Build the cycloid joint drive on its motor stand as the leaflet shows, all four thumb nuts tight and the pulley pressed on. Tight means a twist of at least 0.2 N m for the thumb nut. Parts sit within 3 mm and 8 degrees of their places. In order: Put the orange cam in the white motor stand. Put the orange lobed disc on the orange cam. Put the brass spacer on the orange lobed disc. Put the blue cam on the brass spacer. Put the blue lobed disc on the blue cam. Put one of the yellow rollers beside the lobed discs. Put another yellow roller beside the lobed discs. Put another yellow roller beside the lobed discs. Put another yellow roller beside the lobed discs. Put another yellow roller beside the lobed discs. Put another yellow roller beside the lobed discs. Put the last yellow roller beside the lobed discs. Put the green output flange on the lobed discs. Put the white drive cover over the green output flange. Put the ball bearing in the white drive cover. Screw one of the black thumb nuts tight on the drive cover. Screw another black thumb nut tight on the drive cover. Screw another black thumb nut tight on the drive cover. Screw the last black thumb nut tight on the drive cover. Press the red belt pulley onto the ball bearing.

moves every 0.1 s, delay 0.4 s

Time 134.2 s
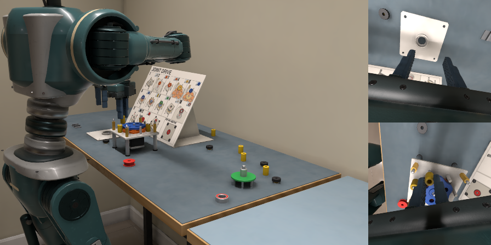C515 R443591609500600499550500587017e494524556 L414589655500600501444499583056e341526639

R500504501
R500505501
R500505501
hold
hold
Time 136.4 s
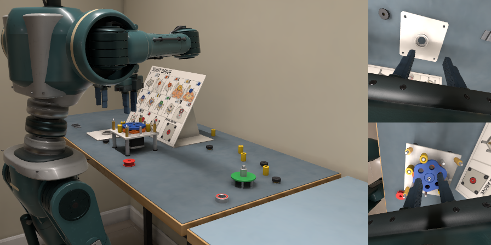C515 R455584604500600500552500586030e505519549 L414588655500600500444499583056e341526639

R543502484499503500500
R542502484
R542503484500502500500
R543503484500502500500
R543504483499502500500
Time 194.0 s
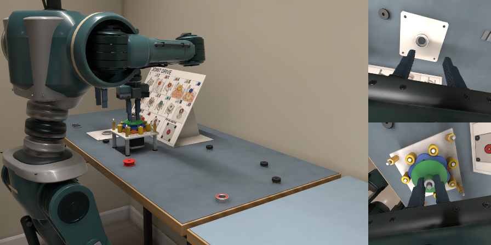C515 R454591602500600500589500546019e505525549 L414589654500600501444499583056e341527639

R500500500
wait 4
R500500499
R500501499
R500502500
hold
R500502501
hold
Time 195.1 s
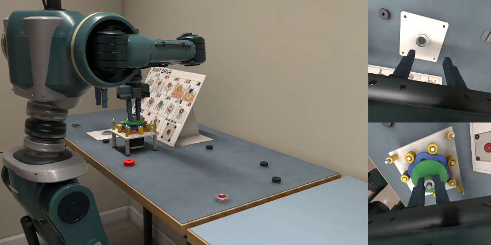C515 R454591602500600500589500546019e506525549 L414588654500600501444499583056e341527639

R500502500
R500502500
R500502500
R500502500
R499502500
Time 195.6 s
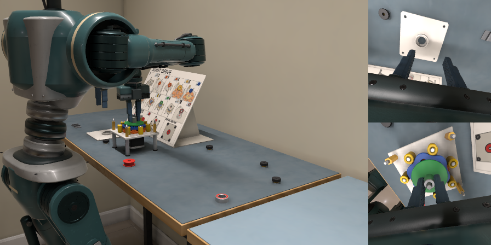C515 R454592602500600500589500546019e506525549 L414588654500600501444499583056e341527639

hold
R500502500
R500503500
hold
R500504500
hold
R500500500
hold
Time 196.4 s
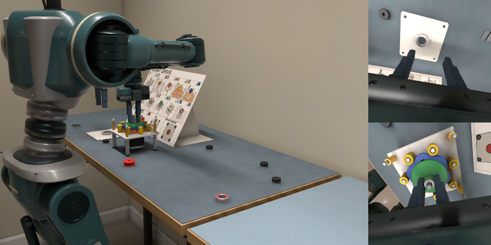C515 R454593602500600500589500546019e505525549 L414589654500600501444499583056e341527639

hold
hold
hold
hold
R500500500500500500514
R500500500500500500511
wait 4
R500493500 L501501500
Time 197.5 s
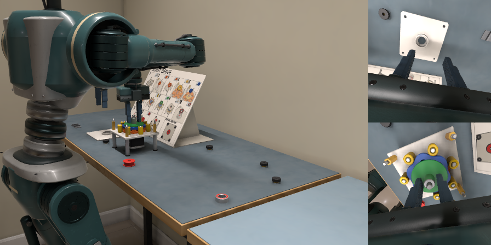C515 R454593602500600500589500546030e505525549 L414588654500600501444499583056e341527639

R501485499500500500503 L501503500
R504480494 L502505499
R508479486500499500503 L502507498500500500504
R517486476 L503508497
R523494467 L503508498
R526499464500499500500 L502508499500500500497
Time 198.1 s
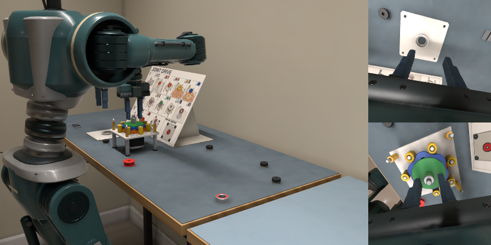C515 R455587601500600500589500546033e507522548 L415590654500600501444499583056e341527639

R527501465500499500504 L502508499
R527503465499499500500 L503508498
R527504464499498500500 L503508498
R528505463 L502508498
R528505464499499500505 L502508498
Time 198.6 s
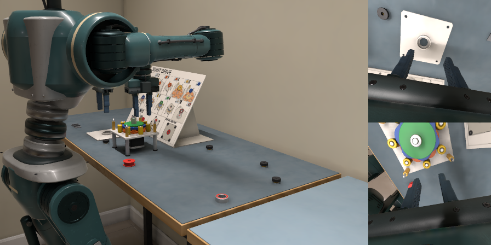C515 R467584584500600501588499548040e521519533 L416594653500600500444500583057e343528640

R527506464499499500500 L502508498
R526507464 L502508498500500500504
R526507464500499500500 L502508498
R526507465500498500504e506498451 L502508499
R526507465 L501508499500500500497
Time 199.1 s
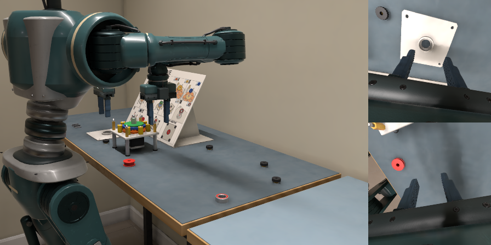C515 R482586564500600500587500550045e532520509 L417599652500600500444500583057e344530640

R525507465499499500500 L501508499
R523509464499499500500 L501508499
R522508463 L501507499
R523507461500499499500 L501508499
R524507461500499499505 L501508499
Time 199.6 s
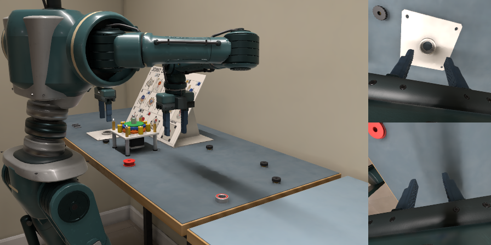C515 R496590545500600500585500552049e534521481 L418603652500600500444500583058e346531641

R523509460 L501508500
R522510460499499500500 L501509500
R522510460499499500497 L500509499
R522511461500499500500 L500508499
R521513462 L500507500
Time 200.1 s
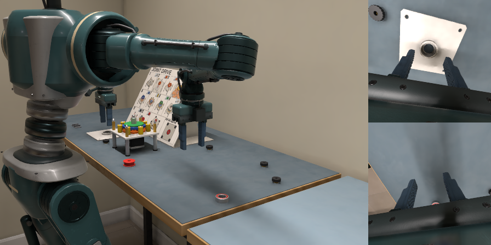C515 R509595524500600500585499553054e526522452 L419607651500600500444500583058e347533641

R519515464 L501508500
R517517467499499500500e478502480 L501509499
R515520470 L500509499
R511525477 L500508499
R507530483 L500508500
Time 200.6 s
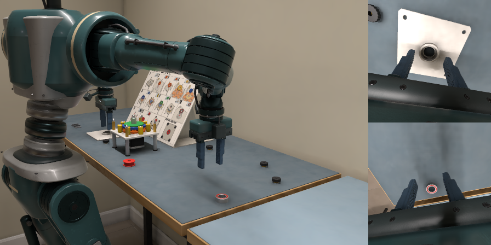C515 R521601502500600500584500555051e510522432 L419612651500600500444499583058e348534641

R504526491 L500506500
R502518497 L500503501e501497501
R500509500
hold
R500500500
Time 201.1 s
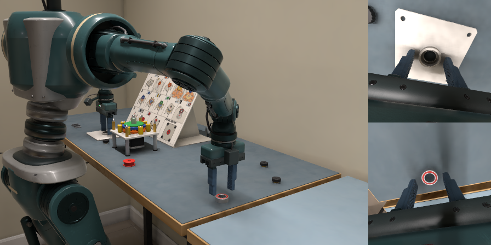C515 R526615491500600500583500556051e507523429 L419616651500600500444500583058e349537641

hold
R500500500500500500495 L500500500500500500495
R500499500 L499501500
R499498500500500500492 L499502500500500500492
R500498500500500500492
R500499500500500500492 L500501500500500500492
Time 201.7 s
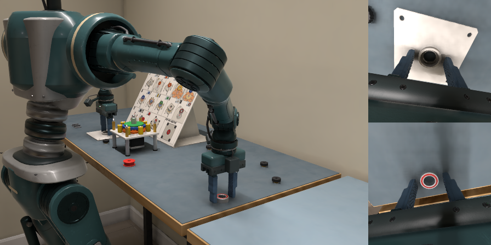C515 R526617491500600500583500556050e508523430 L419617651500600500444500583053e349536642

R500500500500500500492
R500500500500500500492
hold
R500500500500500500492 L500500500500500500492
hold
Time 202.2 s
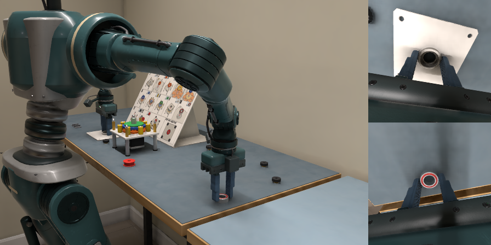C515 R526617491500600500583500556034e508523430 L419617651500600500444500583043e349536642

hold
L500495500
L500488500
L501477499
L502469497
L504465494
L507465492
